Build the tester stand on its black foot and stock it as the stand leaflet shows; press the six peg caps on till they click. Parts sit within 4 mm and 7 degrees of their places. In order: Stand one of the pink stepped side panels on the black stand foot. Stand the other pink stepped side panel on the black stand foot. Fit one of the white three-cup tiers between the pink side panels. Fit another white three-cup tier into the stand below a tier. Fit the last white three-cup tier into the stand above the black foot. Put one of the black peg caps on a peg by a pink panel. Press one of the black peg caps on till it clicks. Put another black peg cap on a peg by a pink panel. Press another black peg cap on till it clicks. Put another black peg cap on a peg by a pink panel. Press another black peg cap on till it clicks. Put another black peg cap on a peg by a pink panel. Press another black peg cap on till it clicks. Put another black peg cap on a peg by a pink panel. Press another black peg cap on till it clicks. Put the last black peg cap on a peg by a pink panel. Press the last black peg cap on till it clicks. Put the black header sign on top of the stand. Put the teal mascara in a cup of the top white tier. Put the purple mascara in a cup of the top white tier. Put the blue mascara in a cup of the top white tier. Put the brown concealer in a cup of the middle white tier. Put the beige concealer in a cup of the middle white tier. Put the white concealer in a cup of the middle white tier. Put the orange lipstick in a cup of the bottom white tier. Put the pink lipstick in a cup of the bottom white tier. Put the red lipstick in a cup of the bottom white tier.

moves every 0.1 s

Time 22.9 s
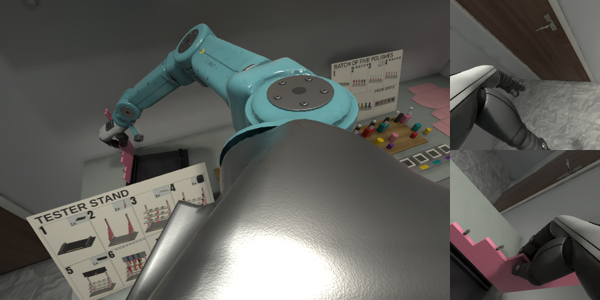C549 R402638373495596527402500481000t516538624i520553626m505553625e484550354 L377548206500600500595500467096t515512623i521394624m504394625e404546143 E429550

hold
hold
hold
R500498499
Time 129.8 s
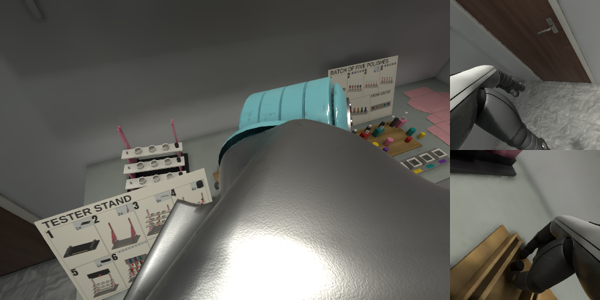C549 R500680370519598509457500590014t515526624i515567626m507543574e544605291 L376548206500600500595500467096t515512623i521394624m504394625e404548144 E429550

hold
R500500499t500505500i500494500e502499502
R500500498e504498503
Rt500505500i500494500e503499502
Rt500504500i501494500
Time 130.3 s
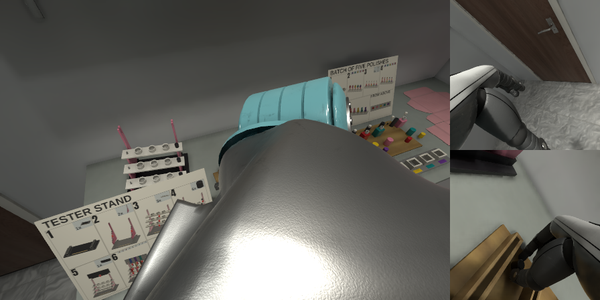C549 R500680369519598509457500590006t515531624i515562626m507543574e545605292 L376548206500600500595500467096t515512623i521394624m504394625e404548144 E429550

Rt500504500i501494500
Rt500500499i500498500
Rt500504499i500495498
Rt501508497i501491496m500500497
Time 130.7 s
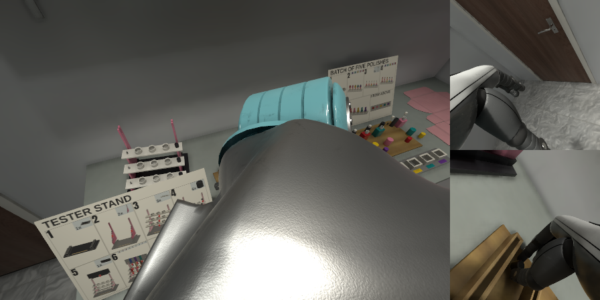C549 R500679369519598509457500590005t515531624i516559626m507543574e545605292 L376548206500600500595500467096t515512623i521394624m504394625e404548144 E429550

Rt501511497i502490496
Rm500500497
Rt501511497m500500497
Rm500500497
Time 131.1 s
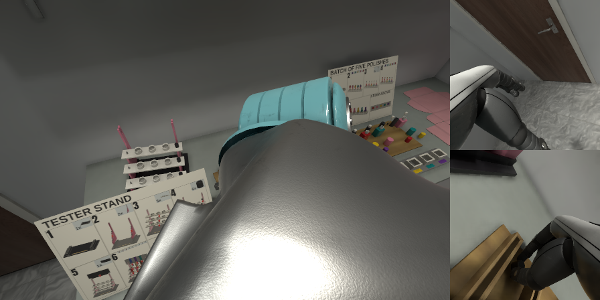C549 R500679369519598509457500590003t515532624i516558625m507543570e545605292 L376548206500600500595500467096t515512623i521394624m504394625e404548144 E429550

Rm500500497
hold
Rm500500497
hold
R500498500
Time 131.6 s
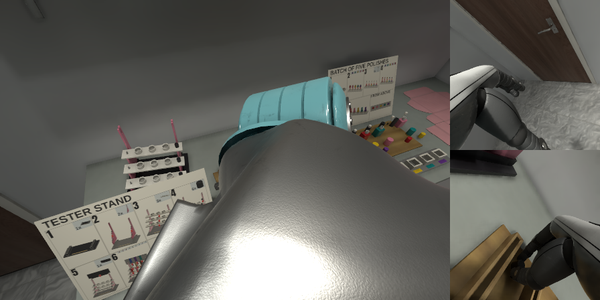C549 R500679369519598509457500590003t515533624i516558625m507543566e545605292 L376548206500600500595500467096t515512623i521394624m504394625e404548144 E429550

R500490500m500501497e508496504
R500479500e513493505
R499466500e515492503
R497456500e515491503
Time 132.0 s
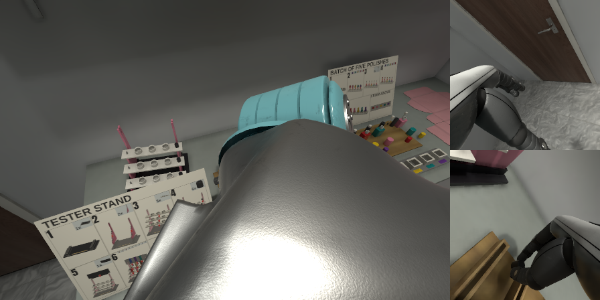C549 R499669369518598509457500590004t515533624i516558625m507545563e549602293 L376548206500600500595500467096t515512623i521394624m504394625e404548144 E429550

R497452500
R498451501500499499500
R496451504
R493452505499498500500
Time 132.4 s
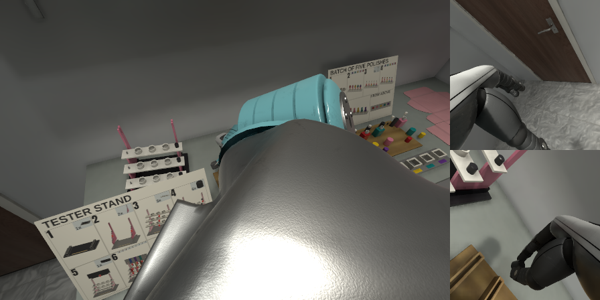C549 R497645370519598510455500589003t515533624i516558625m507545563e555598298 L376548206500600500595500467096t515512623i521394624m504394625e404548144 E429550

R490453506499497500500
R488454507500497500500
R483455511500496500500
R477456514500494500500e490492540
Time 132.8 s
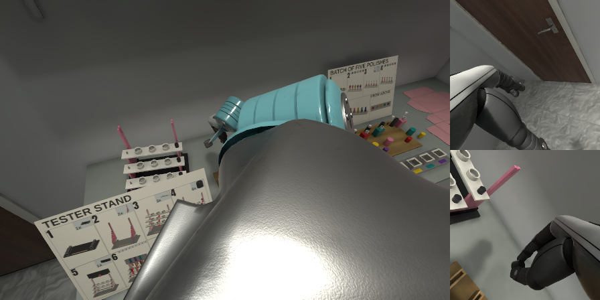C549 R492628374518598511451500587003t515533624i516558625m507545563e555596306 L376548206500600500595500467096t515512623i521394624m504394625e404548144 E429550

R467461516500492500500e483491545
R459468515500490500500
R451476509500489500500
R446483502500488500500
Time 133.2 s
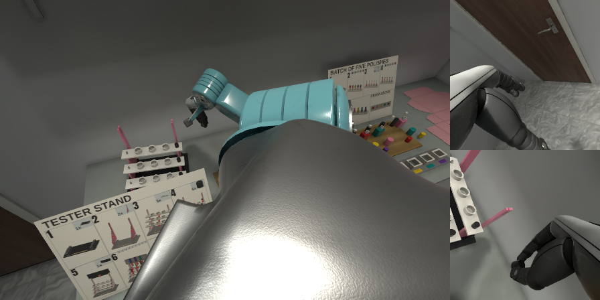C549 R470615379516598513436500577003t515533624i516558625m507545563e541592328 L376548206500600500595500467096t515512623i521394624m504394625e404548144 E429550

R444490495500488500500
R444497490500487500500
R446502488500487500500
R449506487500487501500
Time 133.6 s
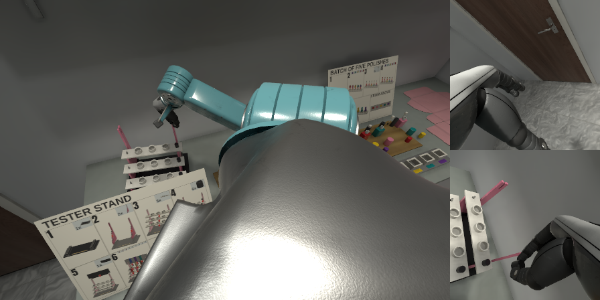C549 R450615375515598516425501566003t515533624i516558625m507545563e530591334 L376548206500600500595500467096t515512623i521394624m504394625e404548144 E429550

R449508484500487501500
R448510482499487501500
R447509481499488501500
R447510482500488501500
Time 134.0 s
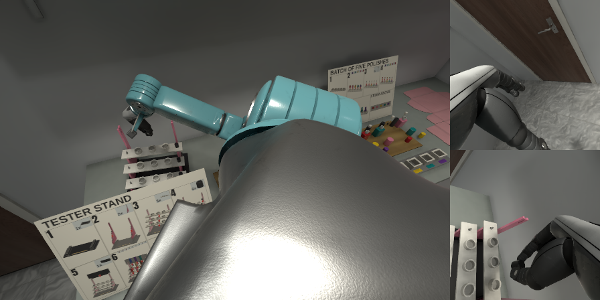C549 R428619368512598518414501552003t515533624i516558625m507545563e514592336 L376548206500600500595500467096t515512623i521394624m504394625e404548144 E429550

R448515486500488501500
R452522492500489501500
R457529500500490501500t502510497m500501500
R463533507500492501500
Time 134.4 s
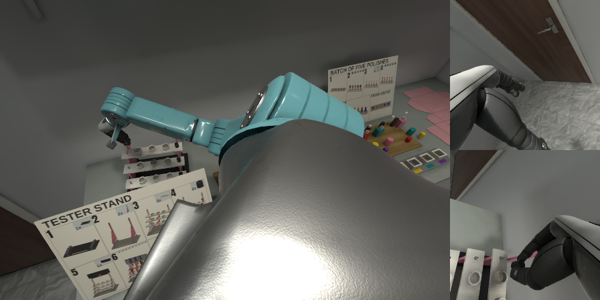C549 R409628367509598520408501538004t516533624i516558625m507545563e498592334 L376548206500600500595500467096t515512623i521394624m504394625e404548144 E429550

R472537514500494501500
R481539518500496501500
R489532516
R495522512
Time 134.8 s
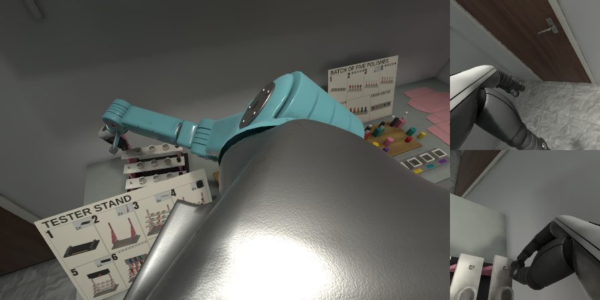C549 R402642373508598520406501534004t517533624i516558625m507545563e488591332 L376548206500600500595500467096t515512623i521394624m504394625e404548144 E429550

R499512506
R500505502500500501500
hold
hold
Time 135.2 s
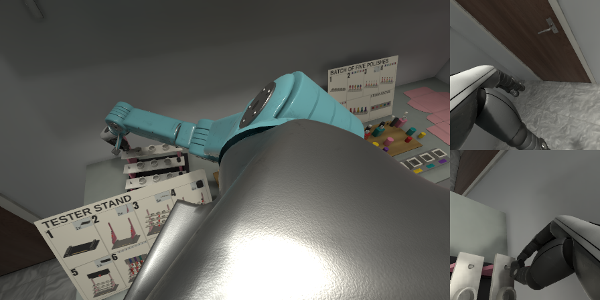C549 R401644374507598520406500534004t517533624i516558625m507545563e487590331 L376548206500600500595500467096t515512623i521394624m504394625e404548144 E429550

hold
R500503502
R500506503500500501500
R500506502
R501506501
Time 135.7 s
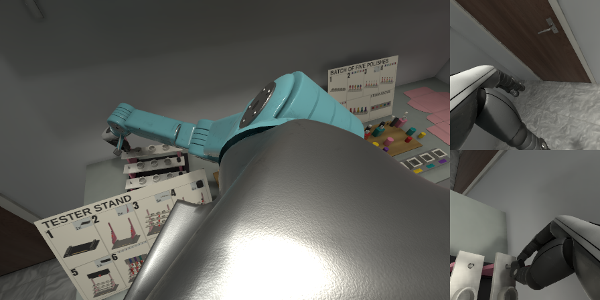C549 R401646375507598520406500534004t517533624i516558625m507545563e487591331 L376548206500600500595500467096t515512623i521394624m504394625e404548144 E429550

R500506500
R499506499
R499506500
R499507500
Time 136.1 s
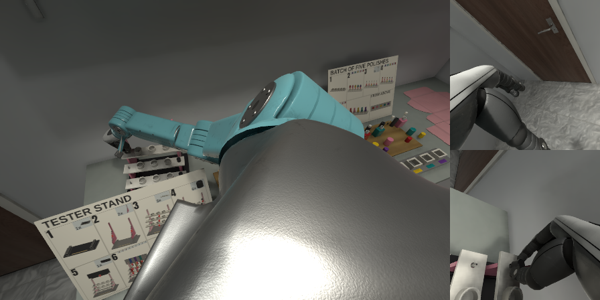C549 R401648375507598520406500534004t517533624i516558625m507545563e486591330 L376548206500600500595500467096t515512623i521394624m504394625e404548144 E429550

R500505500
R500502500
hold
hold
Rt500505499i501495499
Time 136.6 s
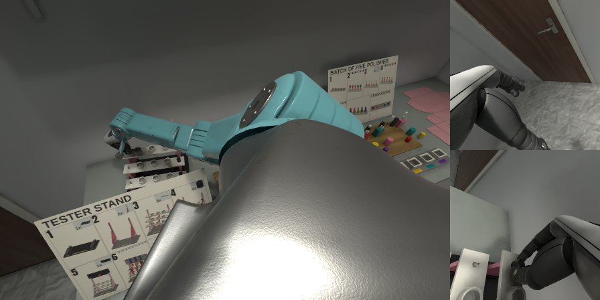C549 R401649375507598520406500534004t517533624i516558625m507545563e486591330 L376548206500600500595500467096t515512623i521394624m504394625e404548144 E429550

Rt499500500i500499500
Rt500499500i500501500
Rt500498500i500501500
Rt501498500i500502500
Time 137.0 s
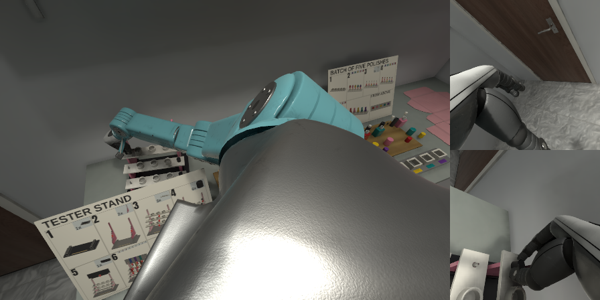C549 R401649375507598520406500534006t516531624i516560626m507545563e486591330 L376548206500600500595500467096t515512623i521394624m504394625e404548144 E429550

Rt500497500i499503500
Rt499495500i499506500m500498503
Rt499497500i499506500m500499504
Rt499498500m500499507
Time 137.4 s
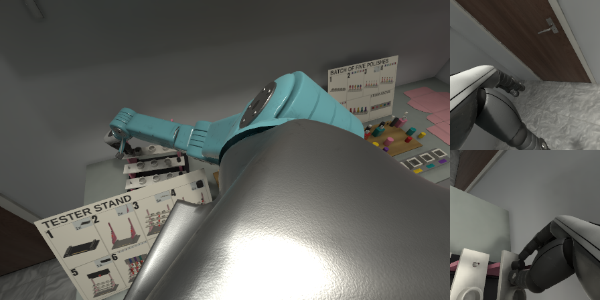C549 R401650375507598520406500534013t516527624i515565626m507544565e486591330 L376548206500600500595500467096t515512623i521394624m504394625e404548144 E429550

Rm500500504
R500498500
R500493500m499500502
R500489500
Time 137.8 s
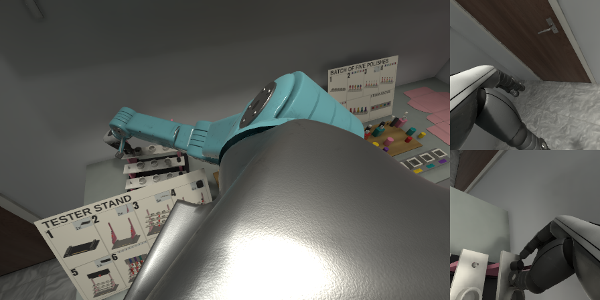C549 R401648375507598520406499534014t516527624i515567626m507544570e486591330 L376548206500600500595500467096t515512623i521394624m504394625e404548144 E429550

R499488501m500500502
R493491503m500500502
R486495507m500500502
R485500507m500500502
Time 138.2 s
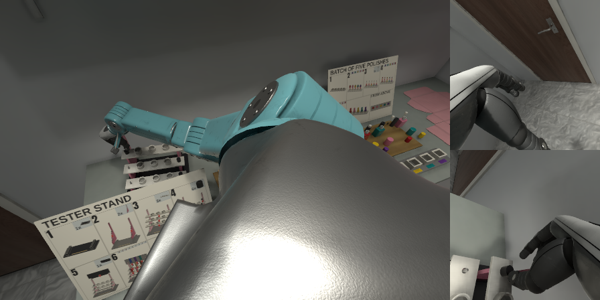C549 R398645377507598520406500534014t516527624i515568626m506543572e483589331 L376548206500600500595500467096t515512623i521394624m504394625e403548144 E429550

R489503504m500500502
R495505501
R499507500
R501509500
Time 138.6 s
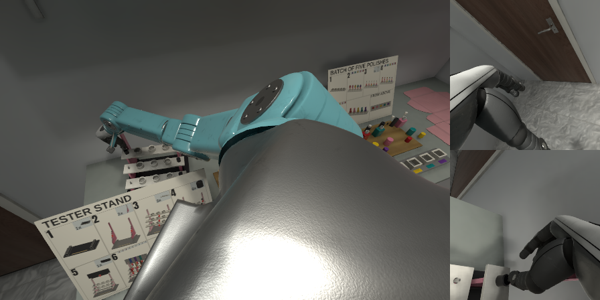C549 R395646378506598520406499534014t515527624i515568626m506543574e479586330 L376548206500600500595500467096t515512623i521394624m504394625e403548144 E429550

R501511500
R502511501
Rt501499501
R503511501
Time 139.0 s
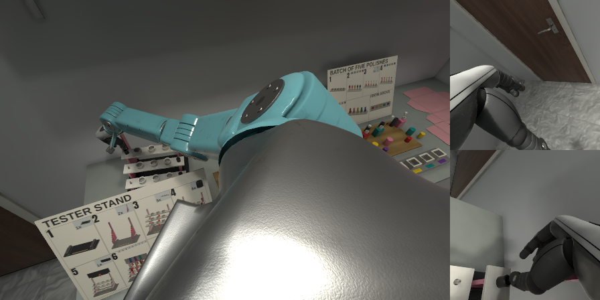C549 R395646378506598520406499534014t514526624i515568626m506543574e477586331 L376548206500600500595500467096t515512623i521394624m504394625e403548144 E429550

Rt502499501
hold
hold
R504507500t503500501
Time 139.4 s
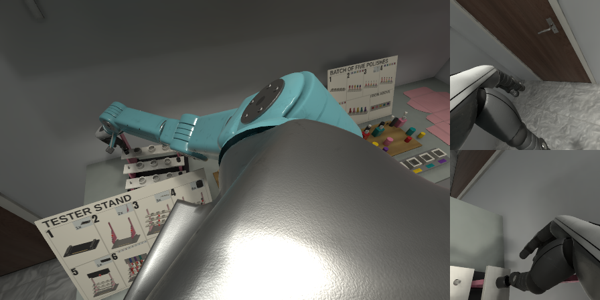C549 R395646378507598520406500534014t514526624i515568626m506543574e477586331 L376548206500600500595500467096t515512623i521394624m504394625e403548144 E429550

R504503500
R503498500
R502494499t503498501
R501494499
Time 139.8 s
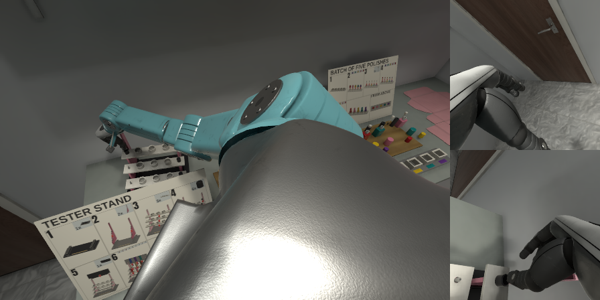C549 R396644377507598520406500534015t517526625i515568626m506543574e480587330 L376548206500600500595500467096t515512623i521394624m504394625e404548144 E429550

R501497500t499500500
Rt498501499
hold
hold
R502496489
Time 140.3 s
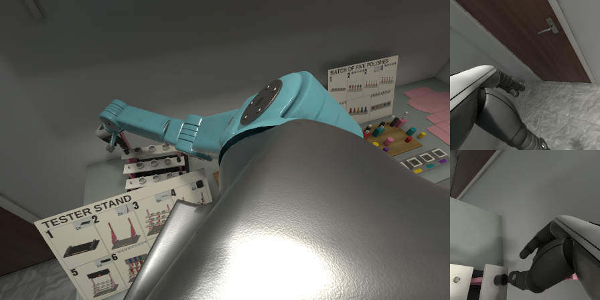C549 R396644377507598520406500534014t515527624i515568626m506543574e482588330 L376548206500600500595500467096t515512623i521394624m504394625e404548144 E429550

R505492478
R514488471500501500500
R524486470500503500500
R534484475500505500500
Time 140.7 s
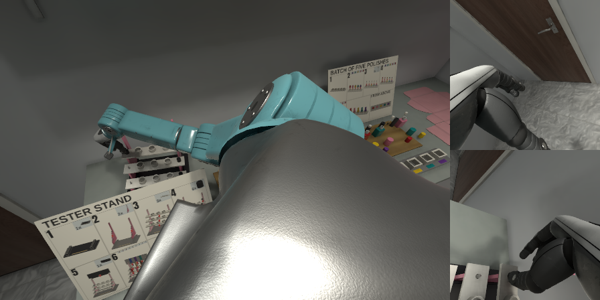C549 R402639366507598520406499535014t515526624i515568626m506543574e491593330 L376548206500600500594500467096t515512623i521394624m504394625e404548144 E429550

R541483482499506500500
R547483488499507499500
R552484492500508499500
R555486494500509499500
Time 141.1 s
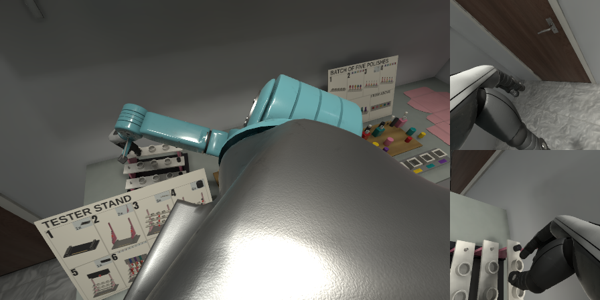C549 R421632360508598519410499544014t515526624i515568626m506543574e509597330 L376548206500600500594500467096t515512623i521394624m504394625e404548144 E429550

R556488494499509499500
R557492494499509499500
R558496494500509499500
R558499495500509499500
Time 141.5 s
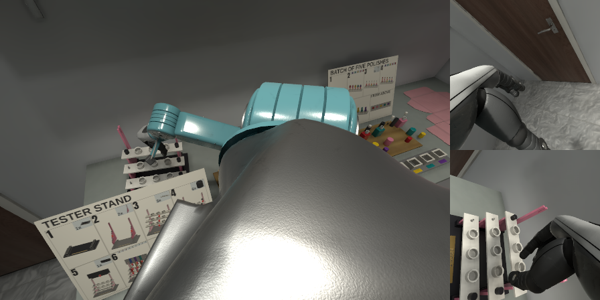C549 R445628357510598517417499555014t515526624i515568626m506543574e531596328 L376548206500600500594500467096t515512623i521394624m504394625e404548144 E429550

R557501496500509499500
R556505497500509499500
R555508496500509499500
R555511495500509499500
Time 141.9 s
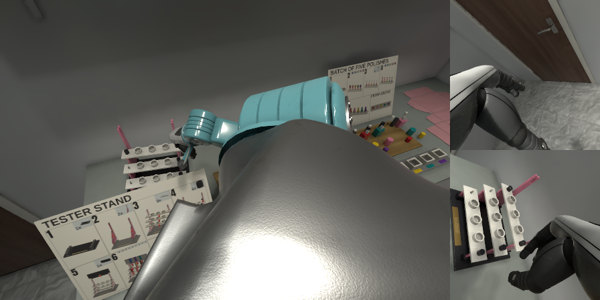C549 R468630355513598516424499565014t515526624i515568626m506543574e551592318 L376548206500600500594500467096t515512623i521394624m504394625e404548144 E429550

R554513494500509499500
R553516493500508499500
R551520492500508500500
R549527494500508500500
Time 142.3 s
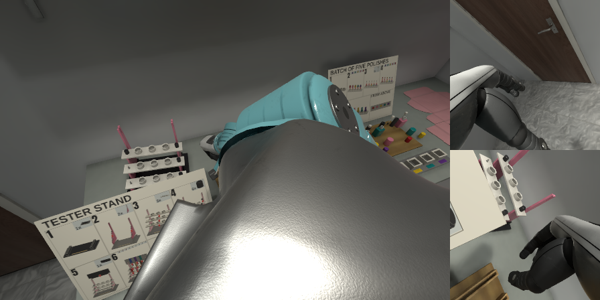C549 R490636352515598514433500574014t515526624i515568626m506543574e568586301 L376548206500600500595500467096t515512623i521394624m504394625e404548144 E429550

R546534496500507499500
R538540495500506499500
R530545495500505500500e502500474
R522547496500503500500
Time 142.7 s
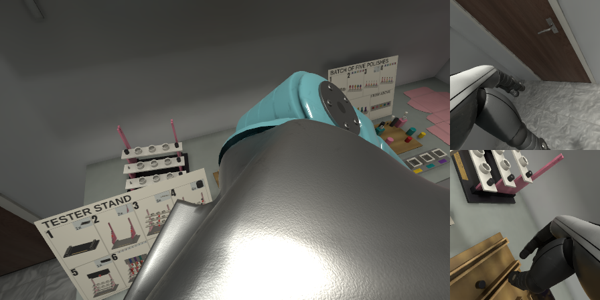C549 R508655350516598512440500580014t515526624i515568626m506543574e572584286 L376548206500600500594500467096t515512623i521394624m504394625e404548144 E429550

R516545497500502500500
R509536499
R504525500
R500512501
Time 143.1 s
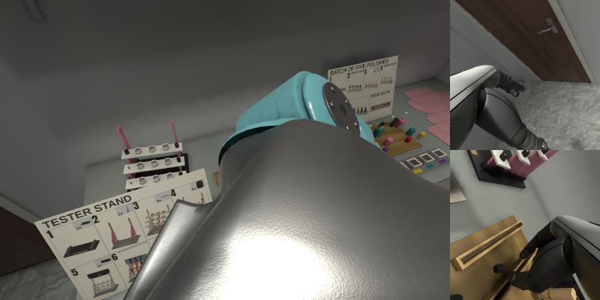C549 R512668350517598512441500581014t515526624i515568626m506543574e568588283 L376548206500600500595500467096t515512623i521394624m504394625e404548144 E429550

R500504500
R500500500
hold
hold
Re497503495
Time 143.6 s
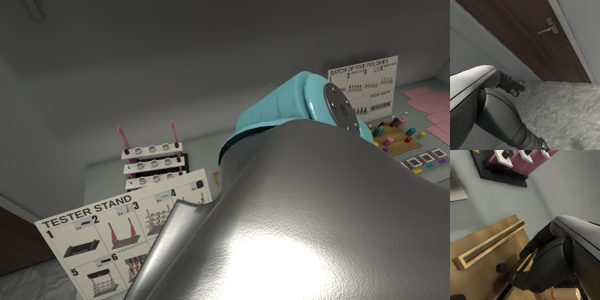C549 R512669350516598512441500581014t515526624i515568626m506543574e568589283 L376548206500600500595500467096t515512623i521394624m504394625e404548144 E429550

Re492508487
Re488511480
Re485512479
Re484511480
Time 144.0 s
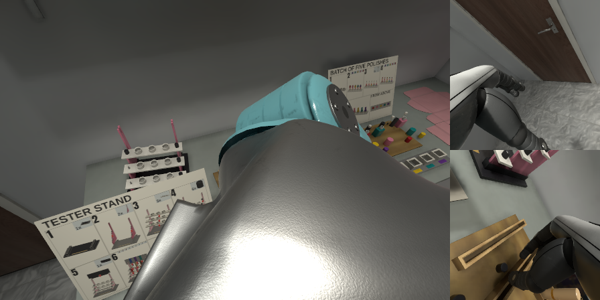C549 R512669350516598512441500581014t515526624i515568626m506543574e564592276 L376548206500600500595500467096t515512623i521394624m504394625e404548144 E429550

hold
hold
hold
R500506501
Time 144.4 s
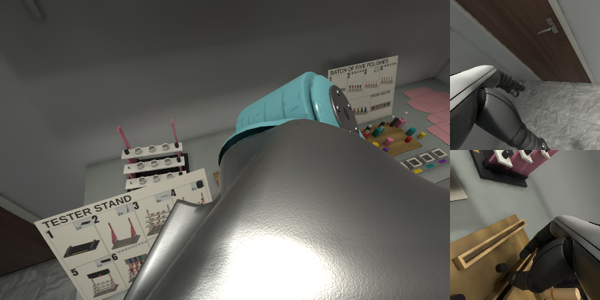C549 R512669350517598512441500581014t515526624i515568626m506543574e561594274 L376548206500600500594500467096t515512623i521394624m504394625e404548144 E429550

R500511501
R501517502
R501521502
R500519501
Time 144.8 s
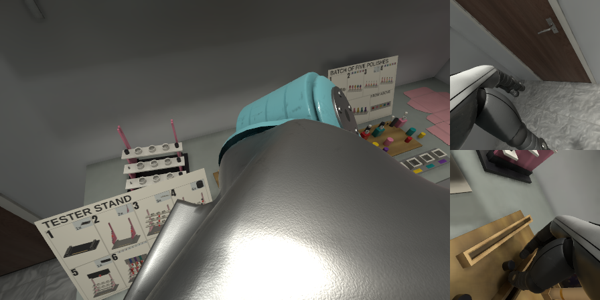C549 R512676350516598512441500581014t515526624i515568626m506543574e559596275 L376548206500600500595500467096t515512623i521394624m504394625e404548144 E429550

R499513501
R499506500
R500502500
hold
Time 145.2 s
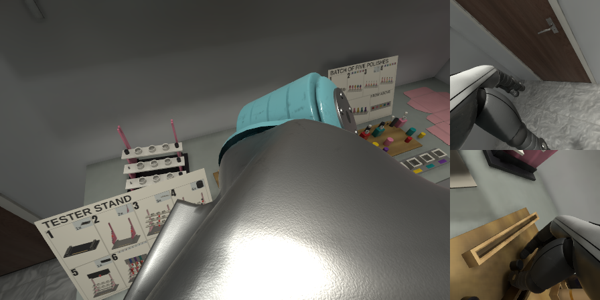C549 R512679350517598512441500581014t515526624i515568626m506543574e557597275 L376548206500600500595500467096t515512623i521394624m504394625e404548144 E429550

R500500500
hold
R499500500t500505500i500494500
hold
R499500500i500494500
Rt500504500i501493500
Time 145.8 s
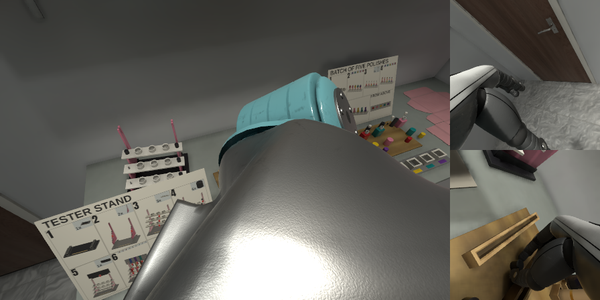C549 R511679350517598512441500581007t515531624i515562626m506543574e557598275 L376548206500600500595500467096t515512623i521394624m504394625e404548144 E429550

Rt500504500i501494500
Rt500499500i501496500
Rt501504499i501495498
Rt501508497i501492496m500500497
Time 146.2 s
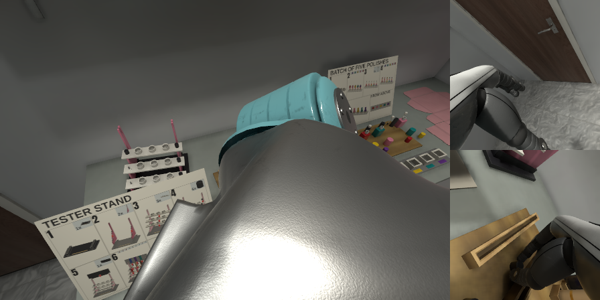C549 R511679350516598512441500581005t515531625i516558626m506543574e557598275 L376548206500600500595500467096t515512623i521394624m504394625e404548144 E429550

Rt501512496i501490496
R500499500i501491497m500500497
R499490500t501511497m500500497
R498478500i502490497m500500497
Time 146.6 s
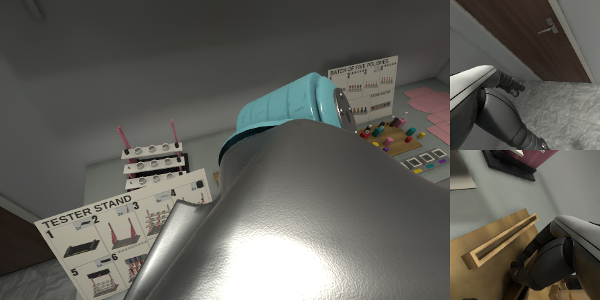C549 R511678350516598512441500581003t515533624i516558625m506544570e557597275 L376548206500600500595500467096t515512623i521394624m504394625e404548144 E429550

R497467500m500500497e516489503
R494461501500499499500t501507499i501493498m500500497e519486508
R489456503500498499500t501505499i501494498m500500497
R484454504500497500500t501507498i501493498m500500497
